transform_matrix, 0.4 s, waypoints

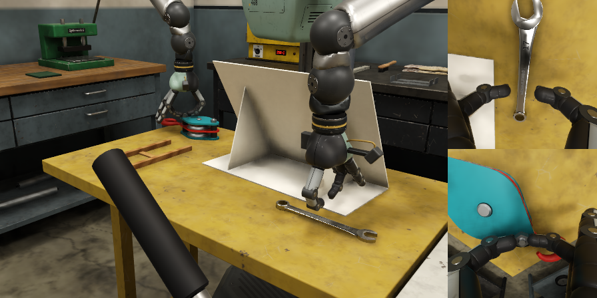R 346 -118 915, 0 0 -100, 96 -27 0, 12, tips 0 -16 128, 23 84 143, 0 14 131, -23 85 142. L 344 565 905, -8 -3 -100, 93 34 -9, 28, tips 0 24 129, 23 -100 131, 0 -22 131, -23 -103 129. Base. Camera 864 1139 1263, -44 -84 -32, -89 46 0
right matrix: 0.269 0.963 0.003 0.346 0.963 -0.269 0.003 -0.118 0.003 0.002 -1.000 0.915; gripper: 0.012; thumb: 0.000 -0.016 0.128; index: 0.023 0.084 0.143; middle: 0.000 0.014 0.131; ring: -0.023 0.085 0.142
left matrix: -0.346 0.935 -0.080 0.344 0.938 0.345 -0.032 0.565 -0.002 -0.086 -0.996 0.905; gripper: 0.028; thumb: 0.000 0.024 0.129; index: 0.023 -0.100 0.131; middle: 0.000 -0.022 0.131; ring: -0.023 -0.103 0.129
base: 0.000 0.000 0.000

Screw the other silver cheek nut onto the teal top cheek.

right matrix: 0.395 0.919 0.001 0.345 0.919 -0.395 0.000 -0.118 0.001 0.001 -1.000 0.915; gripper: 0.000; thumb: 0.000 -0.014 0.127; index: 0.023 0.089 0.140; middle: 0.000 0.006 0.127; ring: -0.023 0.078 0.145
left matrix: -0.346 0.935 -0.079 0.344 0.938 0.345 -0.032 0.565 -0.002 -0.086 -0.996 0.905; index: 0.023 -0.103 0.129
